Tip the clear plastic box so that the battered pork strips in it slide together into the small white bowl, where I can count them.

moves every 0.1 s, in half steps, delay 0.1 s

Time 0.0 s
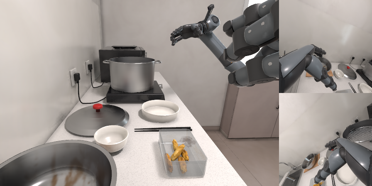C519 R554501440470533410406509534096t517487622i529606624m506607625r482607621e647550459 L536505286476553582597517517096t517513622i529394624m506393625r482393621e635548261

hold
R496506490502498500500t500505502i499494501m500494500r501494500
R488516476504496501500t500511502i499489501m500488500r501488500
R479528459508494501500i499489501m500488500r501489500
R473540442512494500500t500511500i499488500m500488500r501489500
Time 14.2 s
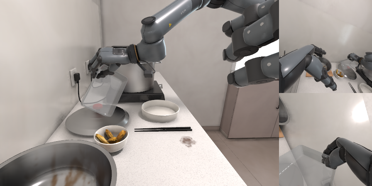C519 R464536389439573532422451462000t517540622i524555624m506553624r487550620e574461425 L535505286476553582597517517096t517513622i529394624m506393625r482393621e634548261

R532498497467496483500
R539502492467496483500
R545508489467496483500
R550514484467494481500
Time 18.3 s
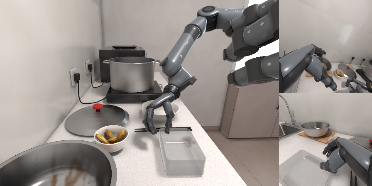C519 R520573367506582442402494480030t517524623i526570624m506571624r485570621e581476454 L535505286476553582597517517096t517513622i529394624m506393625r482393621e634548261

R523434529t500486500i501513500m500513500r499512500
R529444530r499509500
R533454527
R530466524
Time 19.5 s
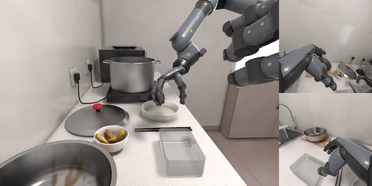C519 R530554377507582443402494480060t517508623i527584624m506585624r484585621e592457460 L535505286476553582597517517096t517513622i529394624m506393625r482393621e634548261

hold
hold
hold
hold
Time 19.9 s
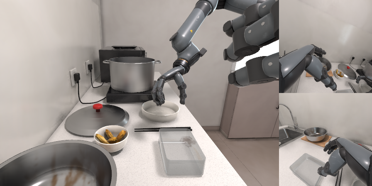C519 R530554377507582443402494480060t517508623i527584624m506585624r484585621e592457459 L536505286476553582597517517096t517513622i529394624m506393625r482393621e634548261

hold
hold
hold
hold
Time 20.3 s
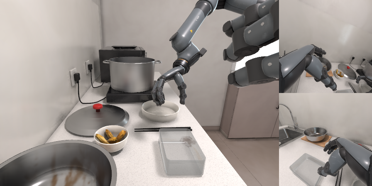C519 R530554377507582443402494480060t517508623i527584624m506585624r484585621e592457459 L536505286476553582597517517096t517513622i529394624m506393625r482393621e634548261

done
